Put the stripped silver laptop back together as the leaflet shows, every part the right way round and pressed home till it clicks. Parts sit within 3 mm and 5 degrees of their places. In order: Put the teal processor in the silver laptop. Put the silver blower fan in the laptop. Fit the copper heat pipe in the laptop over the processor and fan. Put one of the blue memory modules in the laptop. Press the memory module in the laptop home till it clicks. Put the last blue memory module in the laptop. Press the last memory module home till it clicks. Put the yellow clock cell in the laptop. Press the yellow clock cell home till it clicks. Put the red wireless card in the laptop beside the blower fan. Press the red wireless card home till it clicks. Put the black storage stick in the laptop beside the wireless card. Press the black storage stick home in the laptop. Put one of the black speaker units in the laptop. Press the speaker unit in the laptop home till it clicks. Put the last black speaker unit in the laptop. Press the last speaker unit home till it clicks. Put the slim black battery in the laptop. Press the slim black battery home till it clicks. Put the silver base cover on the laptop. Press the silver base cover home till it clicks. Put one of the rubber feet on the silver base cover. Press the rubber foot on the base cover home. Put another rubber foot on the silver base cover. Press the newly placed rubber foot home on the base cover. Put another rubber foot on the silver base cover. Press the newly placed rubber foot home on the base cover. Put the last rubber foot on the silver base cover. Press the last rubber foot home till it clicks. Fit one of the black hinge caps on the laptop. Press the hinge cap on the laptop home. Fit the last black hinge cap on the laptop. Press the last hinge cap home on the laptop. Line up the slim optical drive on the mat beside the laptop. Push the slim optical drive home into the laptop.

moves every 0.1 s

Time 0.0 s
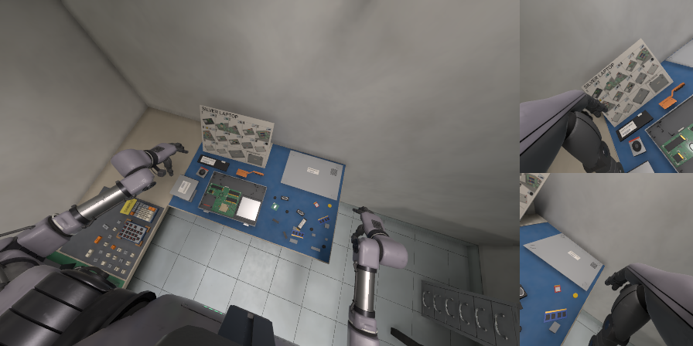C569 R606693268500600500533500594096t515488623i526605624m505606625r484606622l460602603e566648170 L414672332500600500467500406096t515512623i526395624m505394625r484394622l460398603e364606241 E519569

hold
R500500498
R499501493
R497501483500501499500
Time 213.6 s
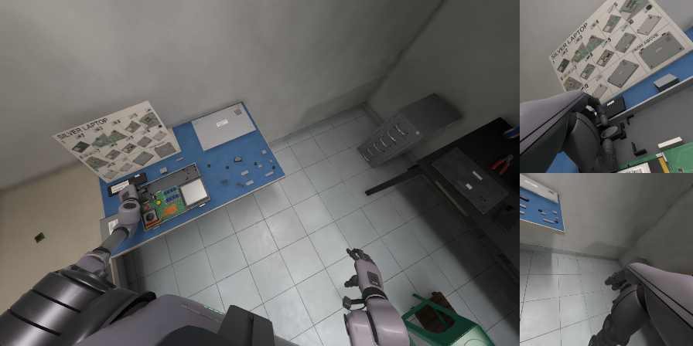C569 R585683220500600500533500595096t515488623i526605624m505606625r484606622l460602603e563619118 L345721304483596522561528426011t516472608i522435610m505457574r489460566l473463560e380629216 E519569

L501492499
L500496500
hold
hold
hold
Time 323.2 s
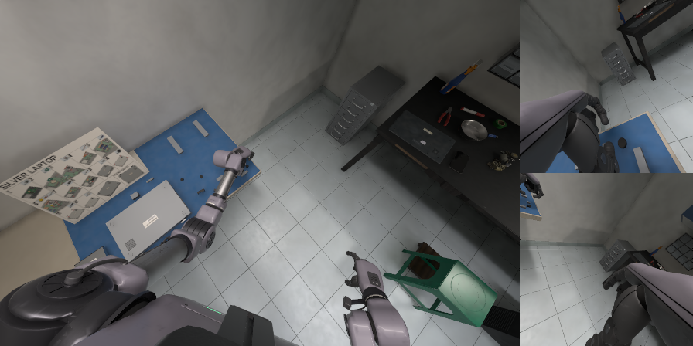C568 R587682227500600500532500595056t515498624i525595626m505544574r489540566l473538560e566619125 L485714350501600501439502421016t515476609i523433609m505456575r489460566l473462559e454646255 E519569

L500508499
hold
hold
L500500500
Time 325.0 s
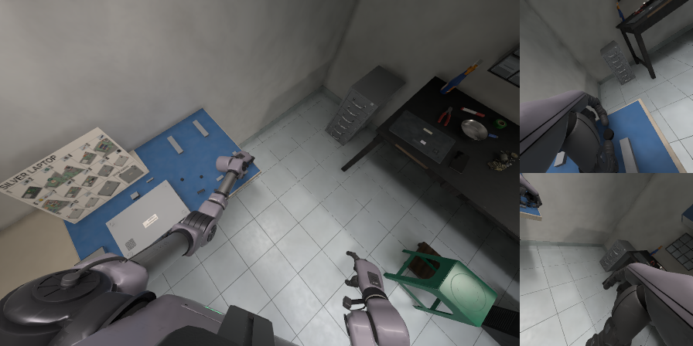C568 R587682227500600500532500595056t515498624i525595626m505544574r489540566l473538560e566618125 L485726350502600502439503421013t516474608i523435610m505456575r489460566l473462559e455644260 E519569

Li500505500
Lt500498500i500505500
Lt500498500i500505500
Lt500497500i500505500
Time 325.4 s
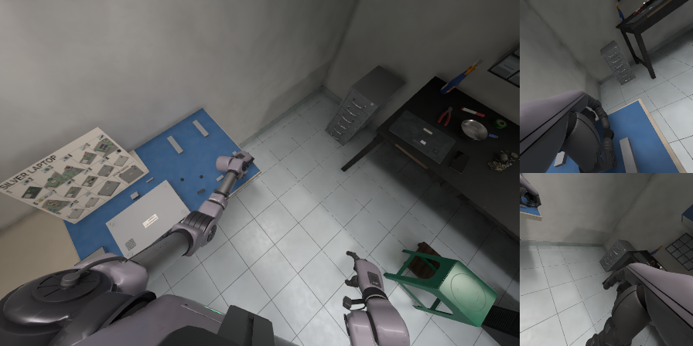C568 R587682227500600500532500595056t515498624i525595626m505544574r489540566l473538560e566618125 L485726350502600502439503421006t516469609i522441610m505456575r489460566l473462559e455644260 E519569

Lt500501500i500501500
Lt500498499i500503498m500500499
L500501499t501496498i500504497m500500497r500500498l500500498
L500499499r500500497
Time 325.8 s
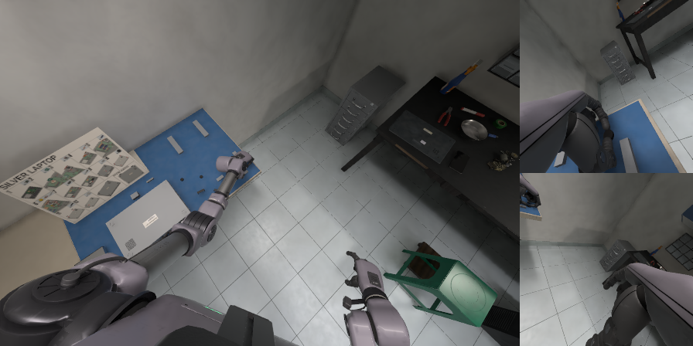C568 R587682227500600500532500595056t515498624i525595626m505544574r489540566l473538560e566619125 L485726350502600502439503421004t515469608i522443610m505456573r489460565l473462559e455644260 E519569

L500497500t501495498i500505497m500500497r500500497l500500497
L500493500t501494498i500506497m500500497r500500497
L500488501m500500497r500500497l500500498
L500485500t501493497i500507497m500500497r500500497l500500498
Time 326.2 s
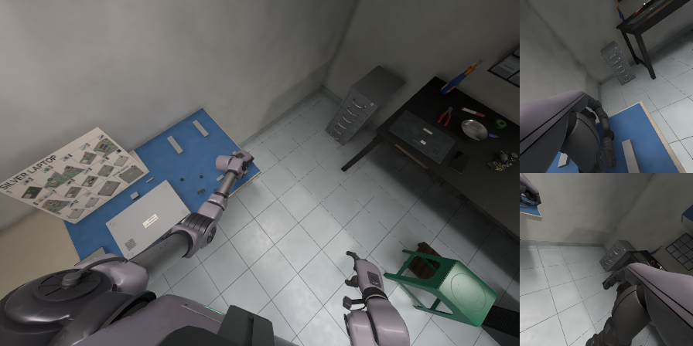C568 R587682227500600500532500595056t515498624i525595626m505544574r489540566l473538560e566618125 L485723350502600502439503421004t515469609i522443610m505456569r489460561l473462556e454645258 E519569

L500482500
L500485499t501492497i499507496m500500497r500499497l500499498
L500492500
Lm500500497r500499498l500499498
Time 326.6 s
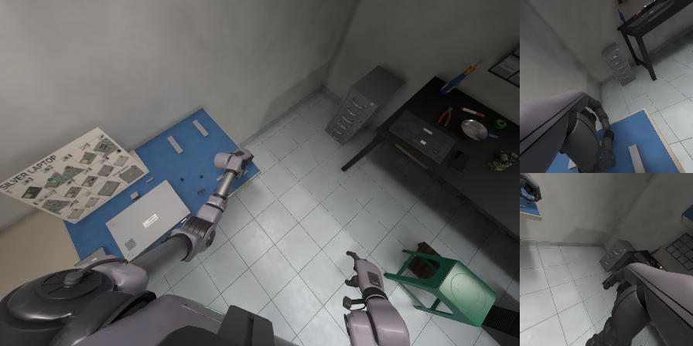C568 R587682227500600500532500595056t515498624i525595626m505544574r489540566l473538560e566618125 L485718350502600502439503421004t515469609i522443610m505456566r488459558l473462553e454646256 E519569

hold
Lm500499498r500499499l500499499
L499494499
L496485497500502500500
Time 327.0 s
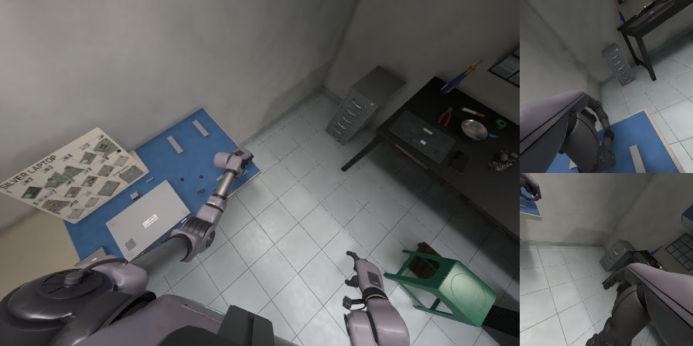C568 R587682227500600500532500595056t515498624i525595626m505544574r489540566l473538560e566618125 L485716350502600502439503421004t515469609i522443610m505455563r488458556l472460552e454646255 E519569

L488482491500507500500
L478485482500513501500
L467492471499519501500
L459497464499524500500
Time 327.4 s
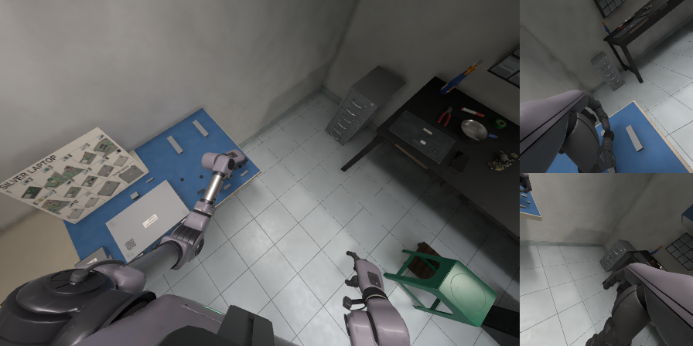C568 R587682227500600500532500595056t515498624i525595626m505544574r489540566l473538560e566618125 L477711343501600502427503432004t515469609i522443610m505455563r488458556l472460552e444649249 E519569

L454500461499526500500
L452500460500527500500
L454501460500527500500
L454501460499528500500
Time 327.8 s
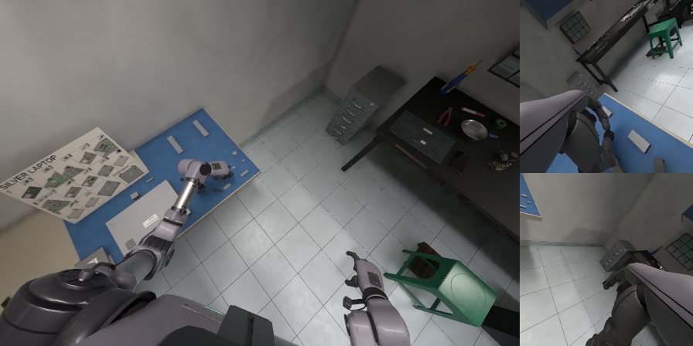C568 R587682227500600500532500595056t515498624i525595626m505544574r489540566l473538560e566618125 L458711327501600502407502463004t515469609i522443610m505455563r488458556l472460552e422648242 E519569

L453501459499528500500
L452500460499528500500
L452501459499527500500
L453501460499527500500
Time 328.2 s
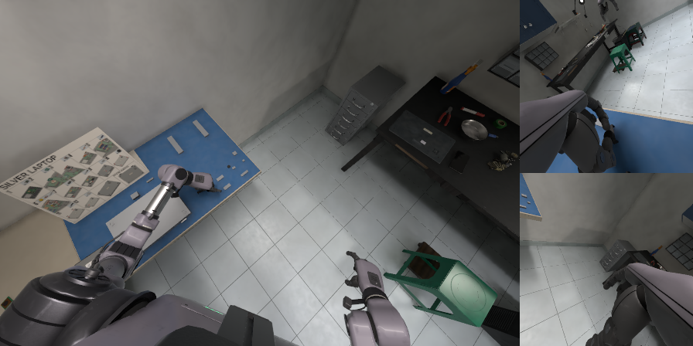C568 R587682227500600500532500595056t515498624i525595626m505544574r489540566l473538560e566618125 L437711308501600501400501506004t515469609i522443610m505455563r488458556l472460552e401641237 E519569

L453501460499528500500
L453500460499527500500
L453501461499527500500
L456502462499525500500
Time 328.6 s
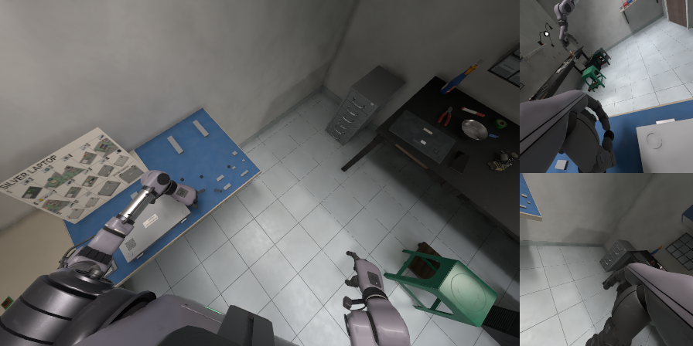C568 R587682227500600500532500595056t515498624i525595626m505544574r489540566l473538560e566618125 L418711292501600501410501543004t515469609i522443610m505455563r488458556l472460552e386632234 E519569

L464505469499521500500
L475510479499515500500
L486511489499508500500t503493497m500500499r500499499l500499499
L495507496i500506497
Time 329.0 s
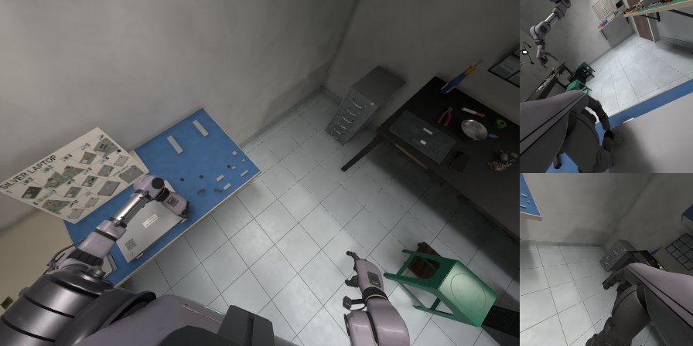C568 R587682227500600500532500595056t515498624i525595626m505544574r489540566l473538560e566618125 L410714284502600500419502559004t515469609i522443610m505455563r488457556l472460551e382628232 E519569

Lt502495498i500504498r500500501
L500500500t501496498m500500502r500501502l500501501
Lm500501503r500501503l500501502
L500503499500500501500m500501503l500501502
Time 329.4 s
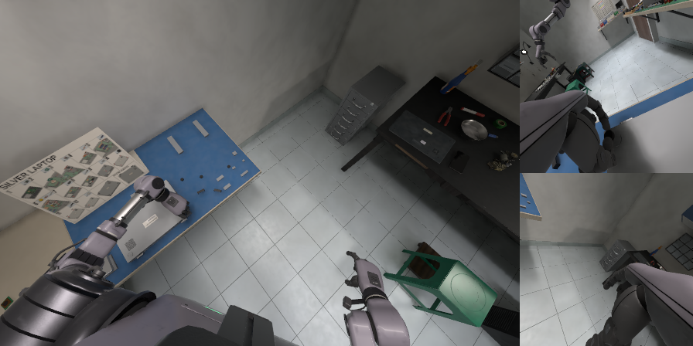C568 R587682227500600500532500595056t515498624i525595626m505544574r489540566l473538560e566619125 L409715284501600499419501559004t516469609i522443610m505456565r488458558l472460552e382629232 E519569

L500509499
L500511499499500501500
L500509500
L500506501
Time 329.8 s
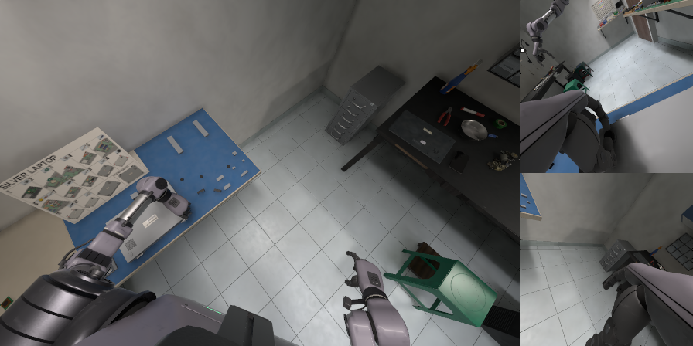C568 R587682227500600500532500595056t515498624i525595626m505544574r489540566l473538560e566619125 L409719284500600498419501559004t516469609i522443610m505456566r488458559l472461553e385632232 E519569

L500505500
L500504500
Lt501495498l500500501
Lt501494498i500505498
Lt501493498m500499499r500500499l500500499
Li499506497m500499498r500500498l500499498
Lt501496499i500503499m500500499r500500499l500500499
Lt500501500i500501500m500501501r500500501l500500501
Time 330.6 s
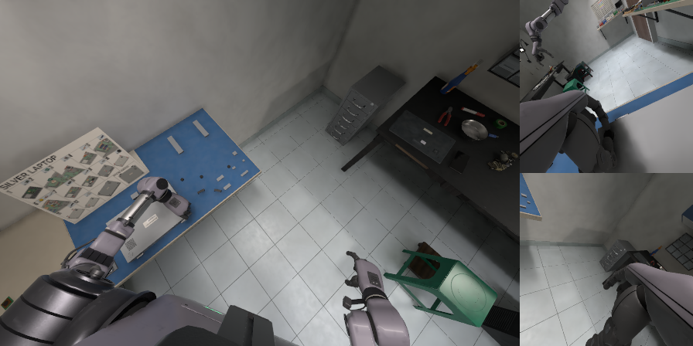C568 R587682227500600500532500595056t515498624i525595626m505544574r489540566l473538560e566619125 L409719284500600499419501559005t516469608i522443609m505455564r488458557l472460552e386632232 E519569

Li500499500
Lt500501500
Lt500501500i500498500
Lt500502500i500498500
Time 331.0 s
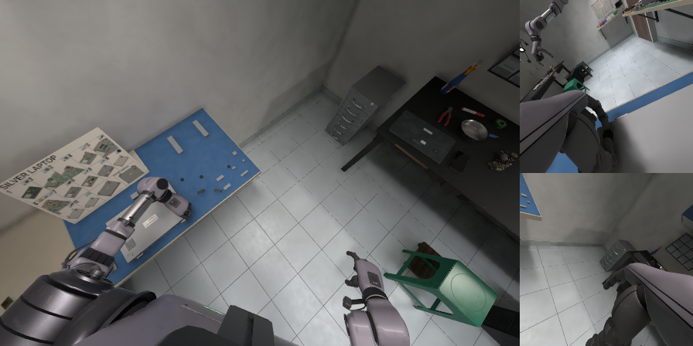C568 R587682227500600500532500595056t515498624i525595626m505544574r489540566l473538560e566618125 L409720284500600499419501559006t516470608i522442609m505456566r488458559l472460553e387633232 E519569

Lt500506501i500495500
Lt500505500
Lt500502500i500496500m500500502r500501502l500501502
Lt500498500i500497500m500500505r500501504l500501504
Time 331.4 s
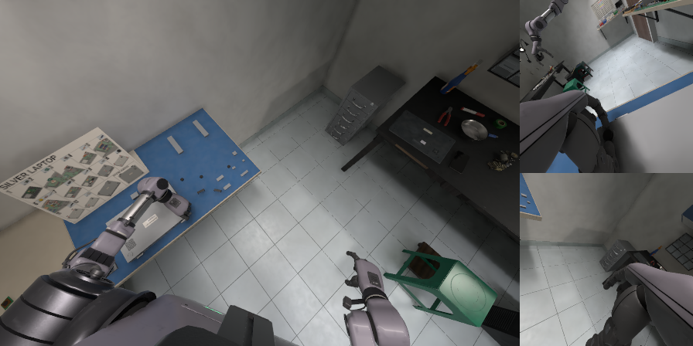C568 R587682227500600500532500595056t515498624i525595626m505544574r489540566l473538560e566618125 L409720284500600499419501559013t516475608i522437609m505456566r488458559l472460553e387633232 E519569

Lm500500506r500501505l500501504
Lt500498500m500500505r500501504l500501503
L500499500m500500503r500501503l500501502
L500498500m500500502
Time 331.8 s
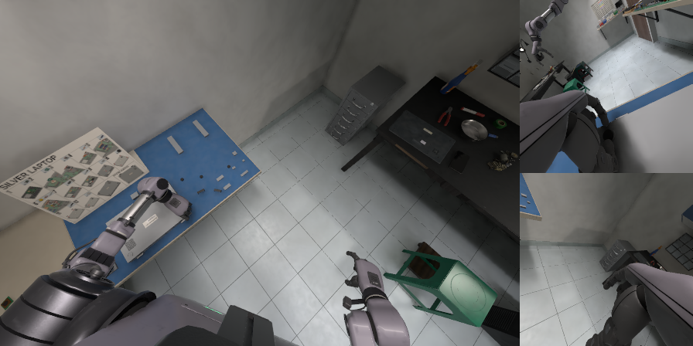C568 R587682227500600500532500595056t515498624i525595626m505544574r489540566l473538560e566618125 L409720284500600499419501559012t516473608i523435609m505457573r489460565l473462558e387633232 E519569

L500495500r500500501l500500501
L500492500r500500501
L499492500
L499495500
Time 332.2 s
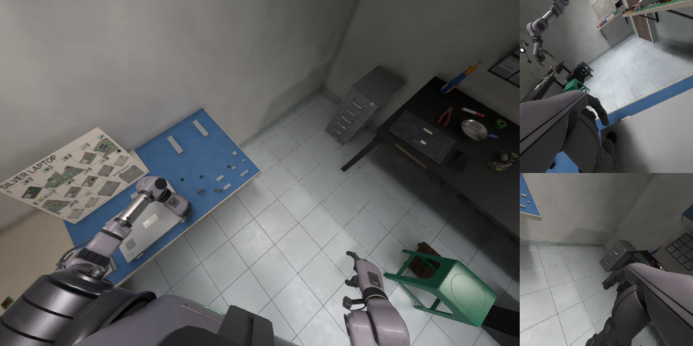C568 R587682227500600500532500595056t515498624i525595626m505544574r489540566l473538560e566618125 L409717284500600499419501559012t516473608i523435609m505457574r489460566l473462559e384631232 E519569

hold
hold
hold
L496500505503500502500
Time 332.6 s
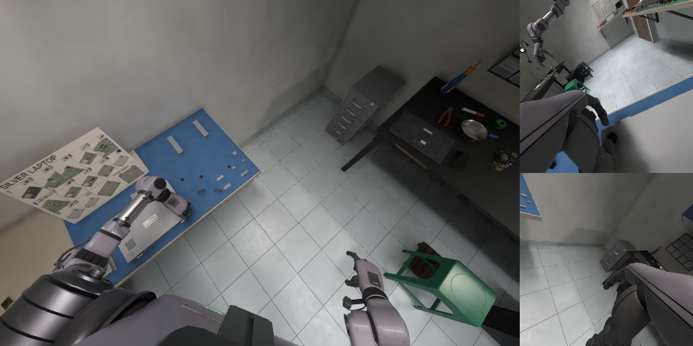C568 R587682227500600500532500595056t515498624i525595626m505544574r489540566l473538560e566618125 L409717284500600499419501559012t516473608i523435609m505457574r489460566l473462559e384630232 E519569

L493500509506500505500
L491501510507500505500
L493503508505500504500
L496505504503500502500
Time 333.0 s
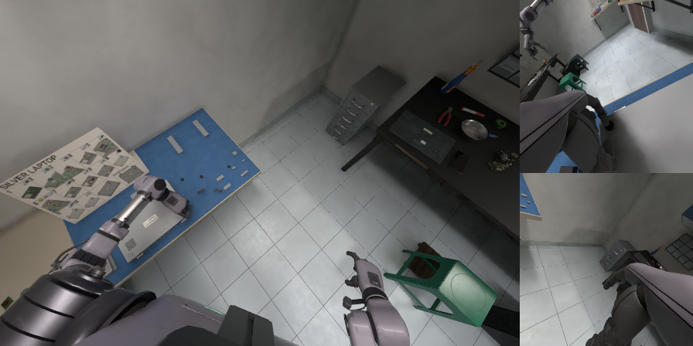C568 R587682227500600500532500595056t515498624i525595626m505544574r489540566l473538560e566618125 L406717288494600507419491558012t516473608i523435609m505457574r489460566l473462559e383630232 E519569

L500506501
L500506500
L500506500
Li500499502
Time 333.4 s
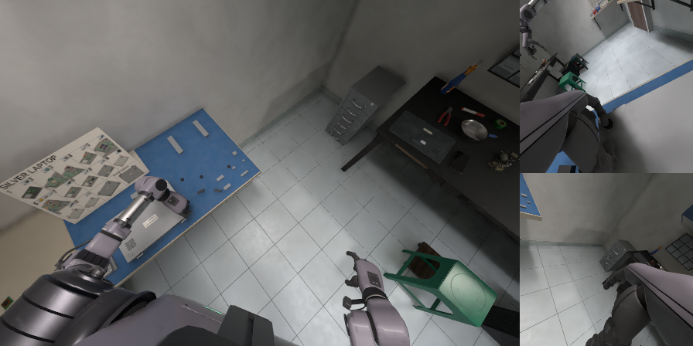C568 R587682227500600500532500595056t515498624i525595626m505544574r489540566l473538560e566619125 L406719288494600507419491558011t516473608i523436607m505457574r489460566l473462559e384631232 E519569

Li500499503
Li500498504
hold
L499503501t499502501i500495505
L500494502501499501500i501494505
L503484504501497500500t500502500
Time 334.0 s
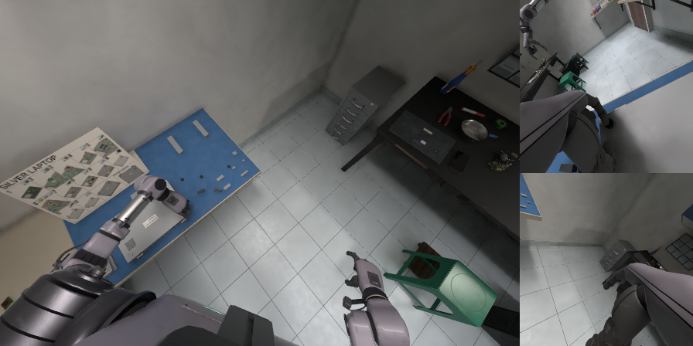C568 R587682227500600500532500595056t515498624i525595626m505544574r489540566l473538560e566619125 L406717289493600507419490558015t515474609i523432612m505457574r489460566l473462559e384630232 E519569

L511480512501491499500
L519481522501484498500i500501498
L529489534501477497500
L536496541500471496500i500502498
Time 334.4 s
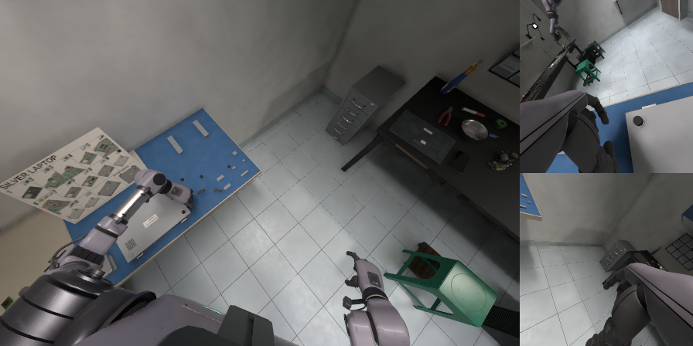C568 R587682227500600500532500595056t515498624i525595626m505544574r489540566l473538560e566618125 L413711297494600507409492540016t516475608i523432610m505457574r489460566l473462559e382628234 E519569

L538499544500469496500
L538500544500468496500
L538500544501468496500
L539500545501468497500
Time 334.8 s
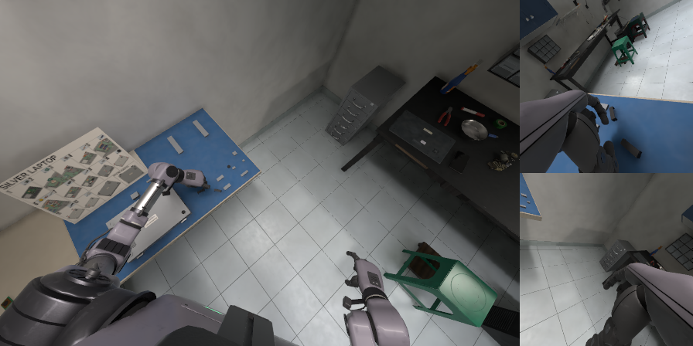C568 R587682227500600500532500595056t515498624i525595626m505544574r489540566l473538560e566619125 L430711317498600504400498491015t516475608i523433610m505457574r489460566l473462559e394637239 E519569

L540499545500468497500
L540500546500467497500
L539500545500467497500
L537500543500469498500
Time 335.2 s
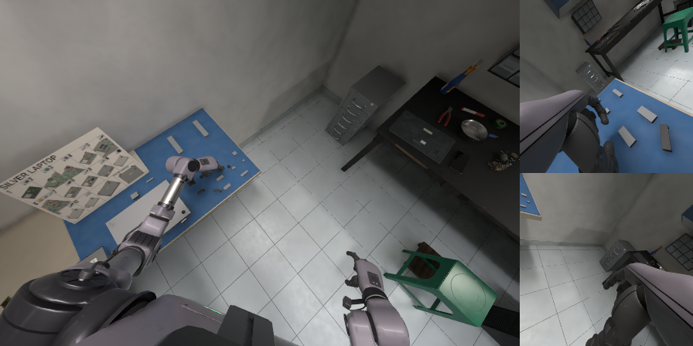C568 R587682227500600500532500595056t515498624i525595626m505544574r489540566l473538560e566619125 L445711333500600502412501452015t516475608i523433610m505457574r489460566l473462559e412645245 E519569

L536501542500470498500
L533504538500473499500
L524512527500480499500
L514517515500489500500
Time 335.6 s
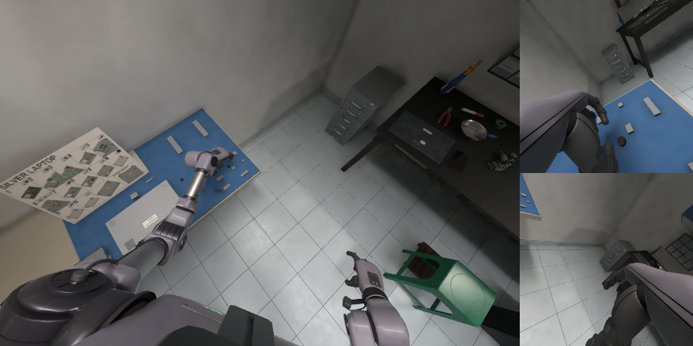C568 R587682227500600500532500595056t515498624i525595626m505544574r489540566l473538560e566619125 L458713349503600501437503422015t516475608i523433610m505457574r489460566l473462559e431648252 E519569

L504514505500495501500
L501506501
hold
hold
hold
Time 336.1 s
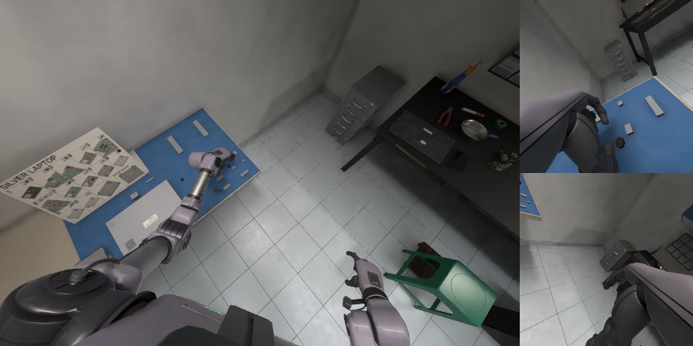C568 R587682227500600500532500595056t515498624i525595626m505544574r489540566l473538560e566619125 L459716350502600501439502421015t516475608i523433610m505457574r489460566l473462559e434647254 E519569

hold
L499500500
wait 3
L499510500
L499520500
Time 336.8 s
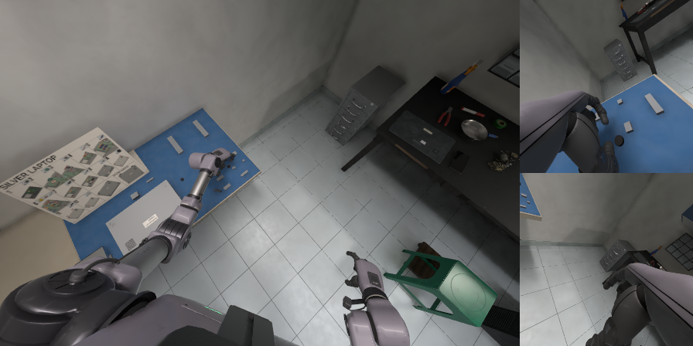C568 R587682227500600500532500595056t515498624i525595626m505544574r489540566l473538560e566618125 L459717350502600501439502421015t516475608i523433610m505457574r489460566l473462559e434647254 E519569

L500522499
L501518500
L500514500
L500509500
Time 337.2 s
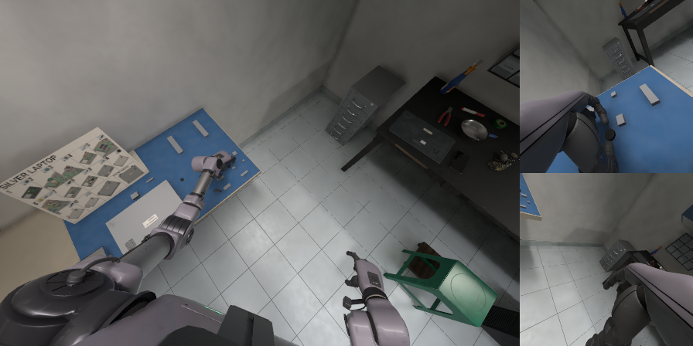C568 R587682227500600500532500595056t515498624i525595626m505544574r489540566l473538560e566619125 L459726350502600501439502421015t516475608i523433610m505457574r489460566l473462559e436646257 E519569

L500504500
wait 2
L500500500
Lt500499500i500502500
Lt500496500i500505500
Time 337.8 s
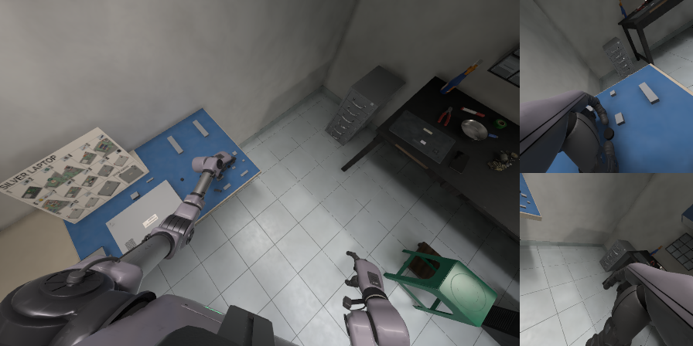C568 R587682227500600500532500595056t515498624i525595626m505544574r489540566l473538560e566618125 L459726350502600501439502421014t516474608i523434610m505457574r489460566l473462559e436646257 E519569

Li500505500
Lt500496500i500505500
Li500505500
Lt500498500i500505500
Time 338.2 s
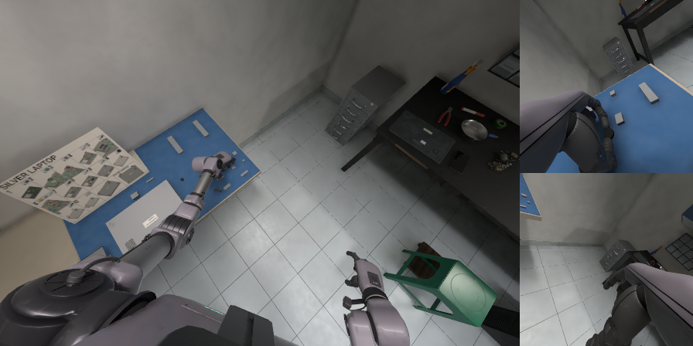C568 R587682227500600500532500595056t515498624i525595626m505544574r489540566l473538560e566618125 L459726350502600501439502421006t516470608i522441610m505457574r489460566l473462559e436646257 E519569

Lt500498500i500505500
Lt500497500i500505500
Lt500500499i500501499
Lt501497498i500503497m500500499r500500499l500500499
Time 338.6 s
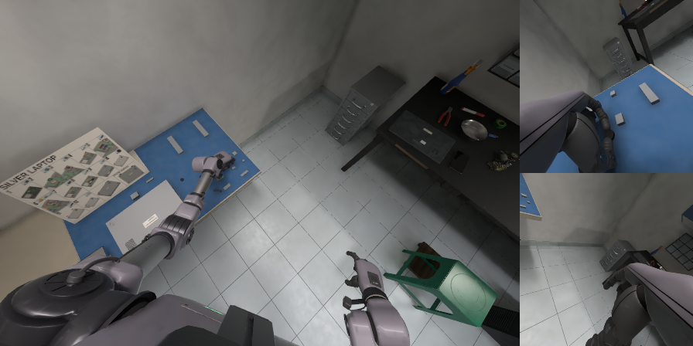C568 R587682227500600500532500595056t515498624i525595626m505544574r489540566l473538560e566618125 L459726350502600502439503421005t515469609i522443610m505457574r489460566l473462559e436646257 E519569

Li500504497m500500497r500500497l500500497
L500498500t501495499i500505498
L500495500m500500497r500500497l500500498
L500490500t500493498i499506497m500500497r500500497l500500498
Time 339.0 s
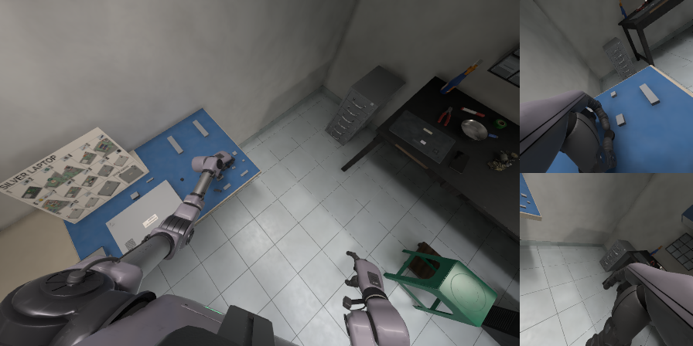C568 R587682227500600500532500595056t515498624i525595626m505544574r489540566l473538560e566618125 L459725350502600502439502421004t516469609i522443610m505456570r489460562l473462556e436646257 E519569

L500486500t501492497i500507496m500500497r500500497l500500498
L500483500
L500483500i499508496m500500497r500499497l500499498
L500489500
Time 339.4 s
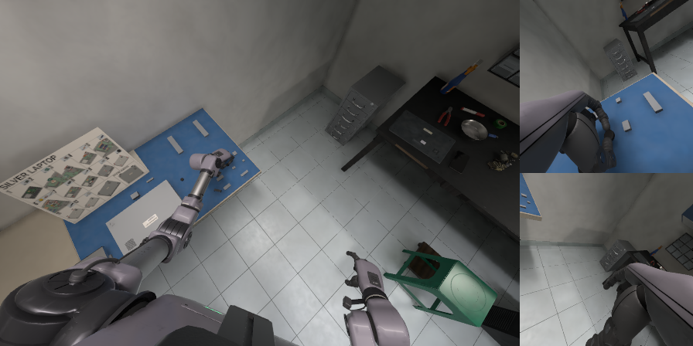C568 R587682227500600500532500595056t515498624i525595626m505544574r489540566l473538560e566618125 L459718350502600502439503421004t515469609i522444610m505456567r488459559l473462554e434647254 E519569

L500496500m500500497r500499498l500499498
hold
Lm500499498r500499498l500499498
L499498500
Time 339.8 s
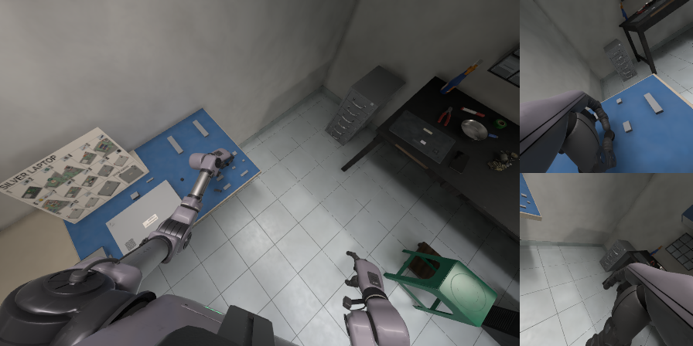C568 R587682227500600500532500595056t515498624i525595626m505544574r489540566l473538560e566618125 L459718350502600501439502421004t515469609i522444610m505456564r488458557l472461551e434647254 E519569

L497490499
L492482497
L480482493
L467488488
